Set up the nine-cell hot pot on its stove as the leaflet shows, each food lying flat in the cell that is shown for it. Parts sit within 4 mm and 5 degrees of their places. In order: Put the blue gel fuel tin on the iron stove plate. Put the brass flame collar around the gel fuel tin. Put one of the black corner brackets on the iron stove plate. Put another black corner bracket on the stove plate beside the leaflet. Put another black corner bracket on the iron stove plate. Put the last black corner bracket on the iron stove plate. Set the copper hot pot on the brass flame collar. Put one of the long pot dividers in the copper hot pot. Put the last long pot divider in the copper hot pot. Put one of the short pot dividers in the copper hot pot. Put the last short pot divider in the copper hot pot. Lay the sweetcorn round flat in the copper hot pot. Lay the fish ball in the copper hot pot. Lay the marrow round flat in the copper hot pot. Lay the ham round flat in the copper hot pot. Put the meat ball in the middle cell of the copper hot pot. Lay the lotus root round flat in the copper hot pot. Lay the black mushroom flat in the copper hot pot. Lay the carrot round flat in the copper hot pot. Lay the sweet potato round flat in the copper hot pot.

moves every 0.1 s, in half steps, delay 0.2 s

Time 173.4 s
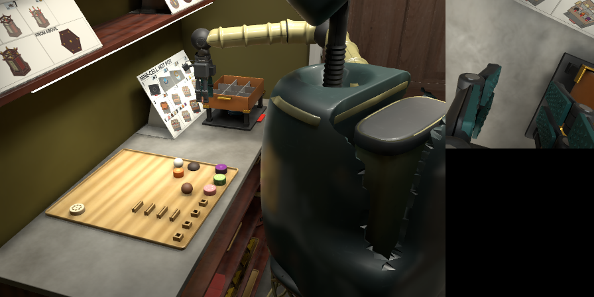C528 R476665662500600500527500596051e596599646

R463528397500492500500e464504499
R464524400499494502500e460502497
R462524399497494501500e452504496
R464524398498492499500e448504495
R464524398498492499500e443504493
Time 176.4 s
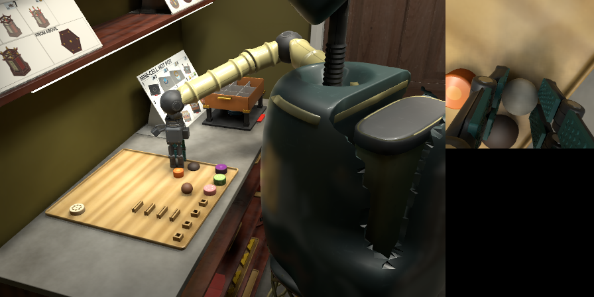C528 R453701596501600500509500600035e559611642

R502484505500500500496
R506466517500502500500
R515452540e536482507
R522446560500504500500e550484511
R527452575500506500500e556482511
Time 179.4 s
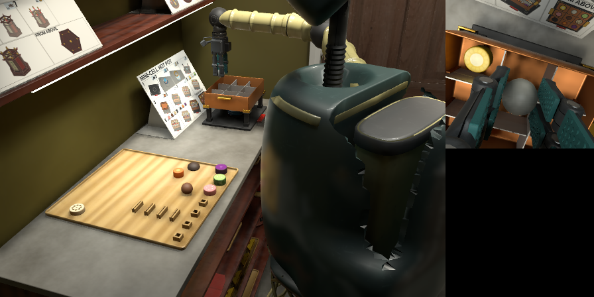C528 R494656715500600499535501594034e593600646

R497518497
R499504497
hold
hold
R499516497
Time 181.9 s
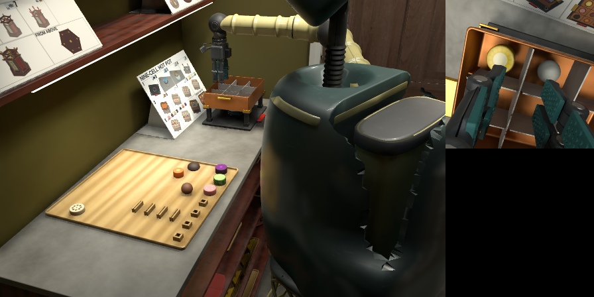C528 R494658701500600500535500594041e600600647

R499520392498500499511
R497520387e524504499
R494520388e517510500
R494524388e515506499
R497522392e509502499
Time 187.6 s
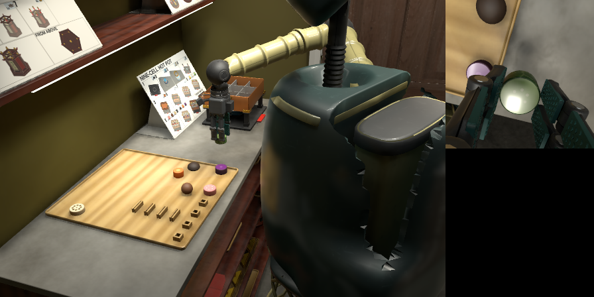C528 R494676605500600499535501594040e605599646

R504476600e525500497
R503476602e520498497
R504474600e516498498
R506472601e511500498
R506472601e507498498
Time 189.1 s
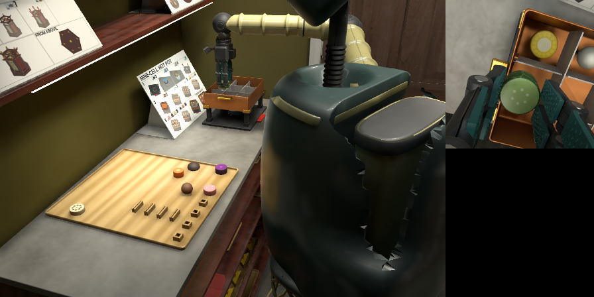C528 R498654690499600498535502594040e610598645

R502472600e446496501
R504478596e442502501
R502488589
R500500582
R500520566
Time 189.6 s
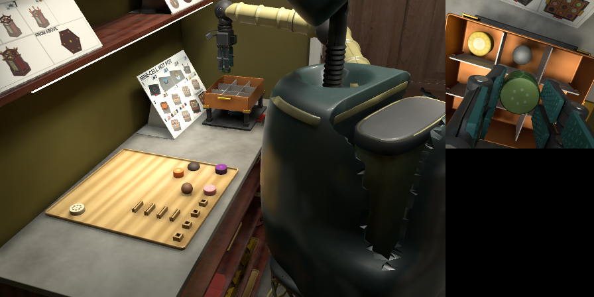C528 R500647718499600498535502594040e596597646

R499538547
R500544528
R500544511
R497540501
R499534497e504522506
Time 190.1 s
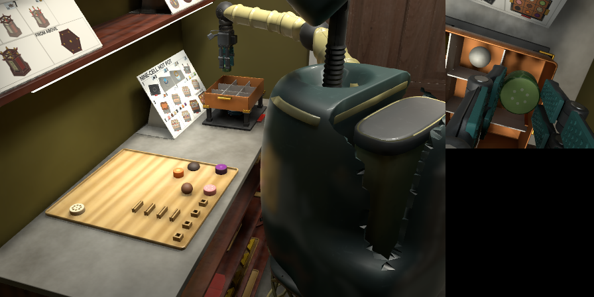C528 R501655734500600499535501594040e583602646

R499520497
hold
hold
hold
hold
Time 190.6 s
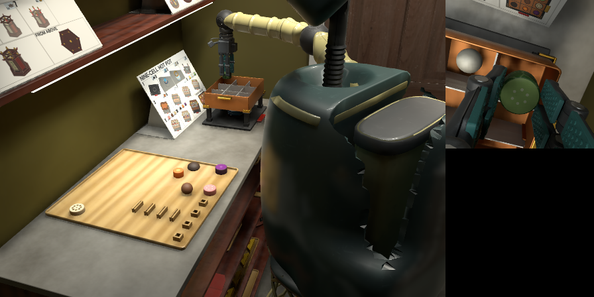C528 R501661735500600499535501594040e584605647

hold
R499498497
hold
hold
hold
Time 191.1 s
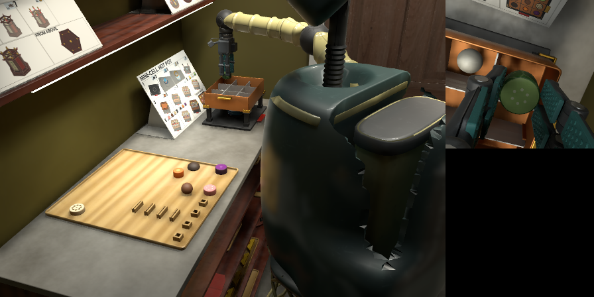C528 R501661734500600499535501594040e584605647

R500516500
R502534501
R503548499501500498500
R501550498
R498550499
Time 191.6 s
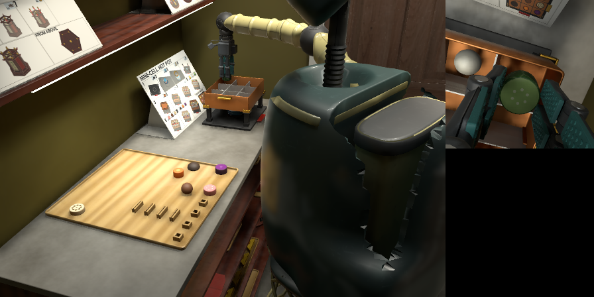C528 R501664735500600499535501594040e584606647

R498544499
R499532497e504518501
R501516498500500500514e504516501
R501504498500500500503
R498496499500500500505
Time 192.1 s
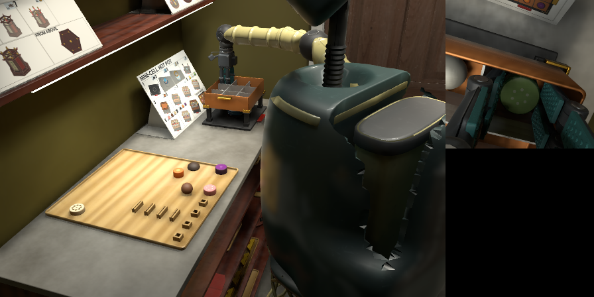C528 R501677735500600500535500594040e584612647

R499482497
R500462496
R501438496
R500424496
R497426486
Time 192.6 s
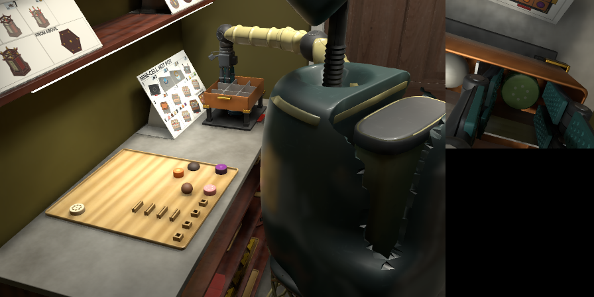C528 R501675735500600500535500594047e584611647

R496436471500500500500e524474499
R496456443
R494476416
R490492399
R487504394e561494498
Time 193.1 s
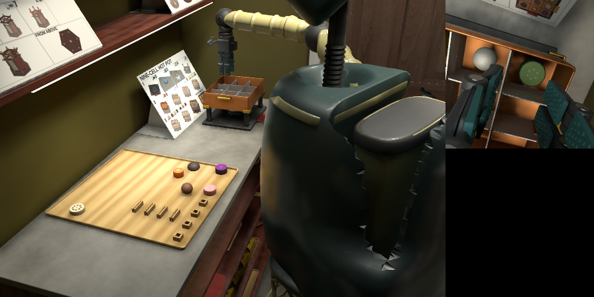C528 R501657728500600500535500593047e590602647

R490512393e554504499
R493518392497500501515
R491518391
R487516390
R486514392e522502498
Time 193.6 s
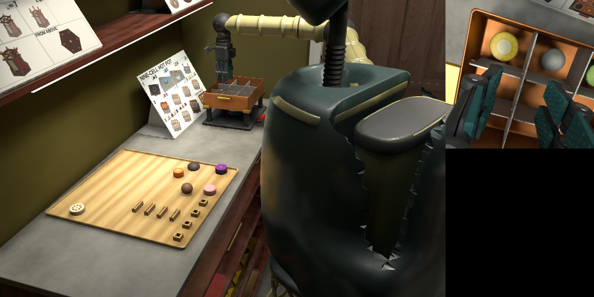C528 R498659700500600501535499594049e607600646

R488514392e520508499
R491518391
R491518391
R488518386e500500500
R487520385e493504502
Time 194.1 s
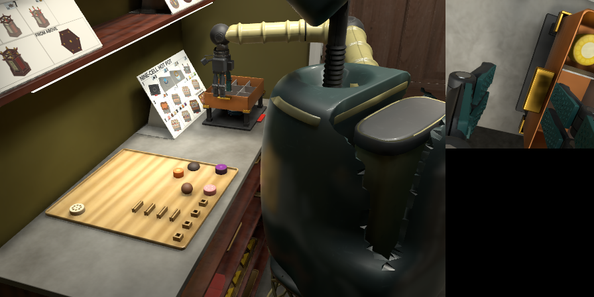C528 R495663670500600501535499594062e614599645

R487520390e487500501
R488518392e487498501
R488516392e482498502
R487516394e471498502
R488518392e465498501
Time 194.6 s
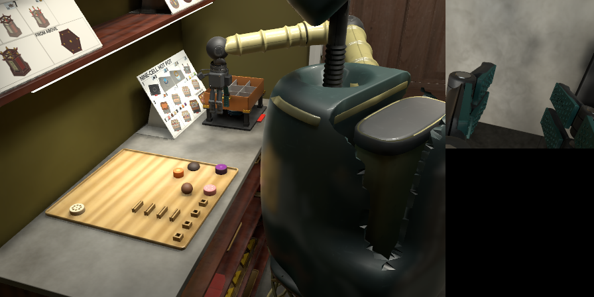C528 R492668640500600501535499594062e612599645

R489520391e461498502
R489520391e461494502
R490520389e451494500
R488518388e442494499
R487516390498500499500e434496498
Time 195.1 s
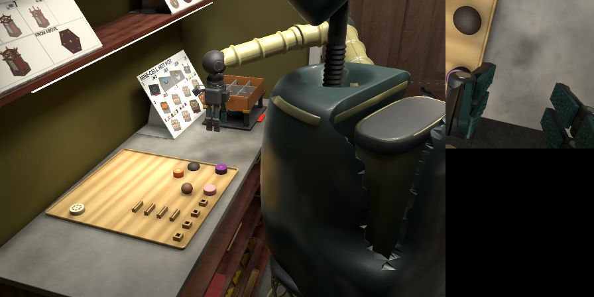C528 R489673610500600501535500594062e603597646

R486516392e429496496
R486516392e423496494
R487516394e422496491
R489518397e419498488
R491528402e416504485
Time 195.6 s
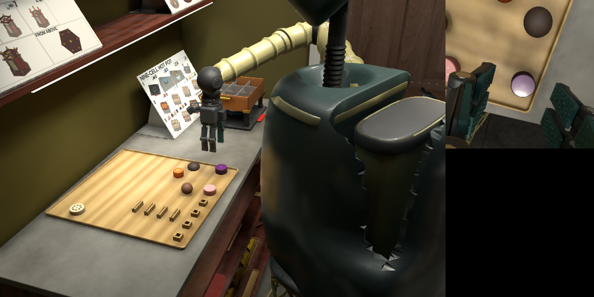C528 R486678577500600500536500593062e580595644

R492536411e420512486
R494550427e428526487
R496558449e445534492
R498554471
R498540489
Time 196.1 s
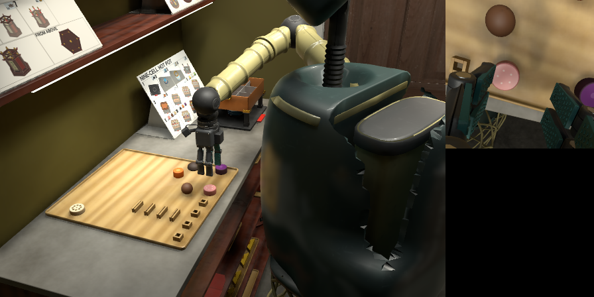C528 R484686555500600500536500593062e562597641

R499522497
hold
hold
hold
R501514498
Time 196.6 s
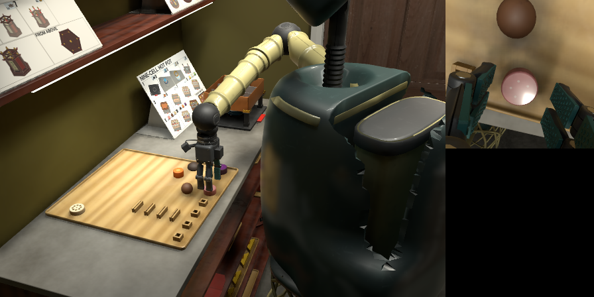C528 R483695551500600500536500593062e557602640

R501526498e497520503
R500524500
R500514500
R500506500
hold
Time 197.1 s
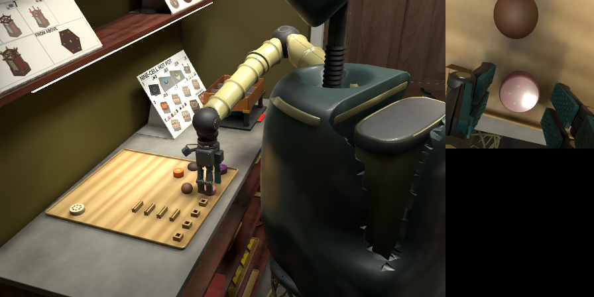C528 R483700552500600500535500594062e556605640

hold
R500500500500500500476
hold
hold
hold
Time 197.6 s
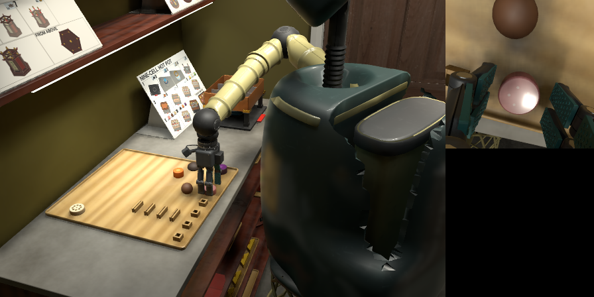C528 R483700552500600500535500594054e556605641

R500498500
R502486511
R504474527500500500497
R506468550e556482515
R509468570e573486517
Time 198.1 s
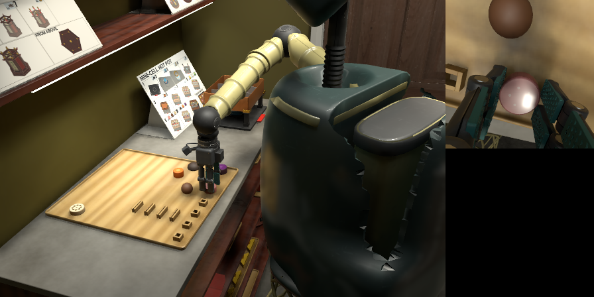C528 R484698553500600500535500594040e557604641

R512468586e583488517
R513468593e589488515
R512466597e589490513
R512466597e583490508
R512470597e575492506
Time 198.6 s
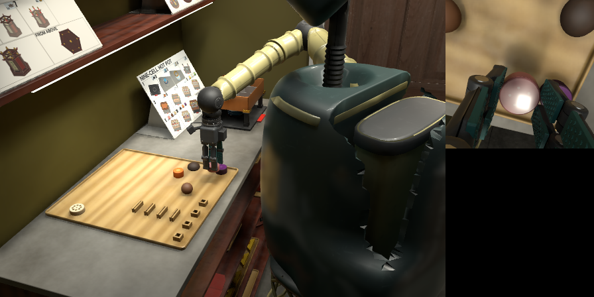C528 R487689575500600499535501594040e577600645

R512472595e568496503
R511470594e562496500
R512470595e558496499
R512468597e555496498
R511468599e546496497
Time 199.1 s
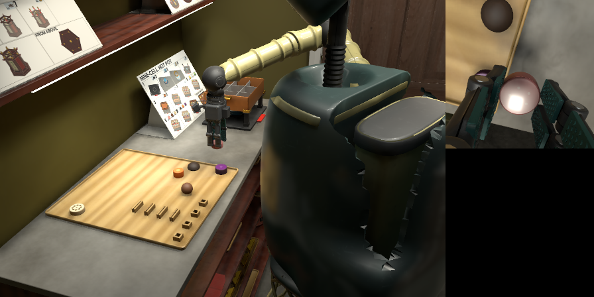C528 R490681602500600499535501594040e598599646

R513468599e545494496
R511468599e540496496
R513470599e529502496
R514470598e525500497
R512470597e520498497
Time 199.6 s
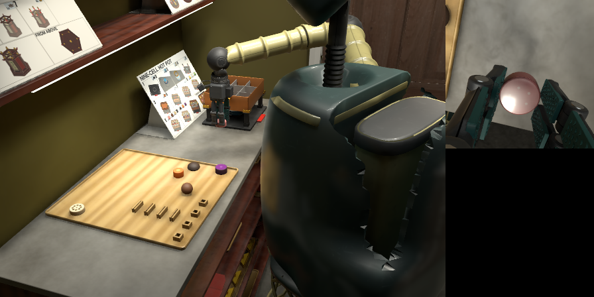C528 R494672630500600499535501594040e612598645

R512470597e514496497
R512472597e510496497
R513472593e507498498
R512470595e503496499
R514468598e498496499
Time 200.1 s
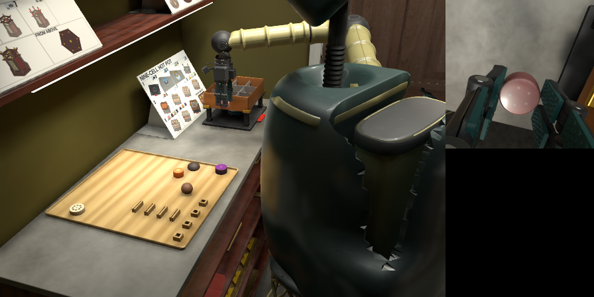C528 R498664657500600499535501594040e617598645

R513472593e494494500
R510480585e489500502
R508490578
R508504568
R505516547
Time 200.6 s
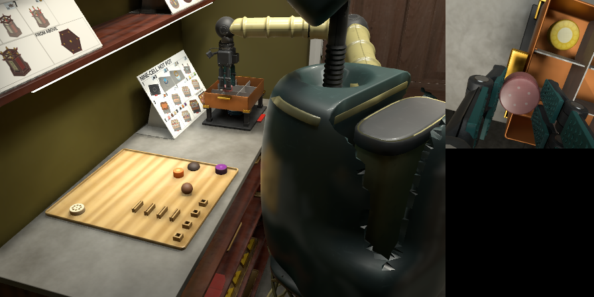C528 R501657683500600499535501594040e616598645

R501524524
R499516508
hold
hold
hold
